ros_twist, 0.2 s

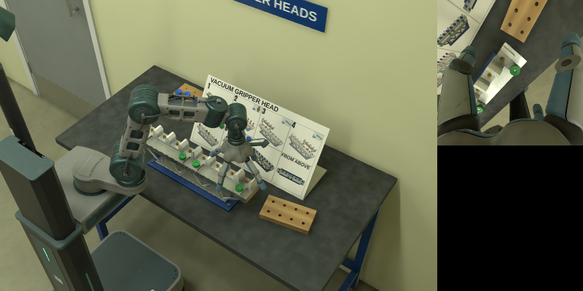R 339 -456 204, 0 0 -100, -100 10 0, 160, tips 0 -93 157, 118 0 143, 0 93 158, -118 0 143. Base. Camera -648 -1170 1579, 55 44 -71, 60 -80 -3

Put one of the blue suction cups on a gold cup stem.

twist: {linear: {x: 0.004, y: 0.033, z: 0.005}, angular: {x: 0.00, y: 0.00, z: 0.15}}
gripper: {position: 0.160}
thumb: {thumb_x: 0.000, thumb_y: 0.000, thumb_z: 0.000}
index: {index_x: 0.000, index_y: 0.000, index_z: 0.000}
middle: {middle_x: 0.000, middle_y: 0.000, middle_z: 0.000}
ring: {ring_x: -0.005, ring_y: 0.000, ring_z: -0.006}
cmd_vel: {linear: {x: 0.000, y: 0.000}, angular: {z: 0.00}}
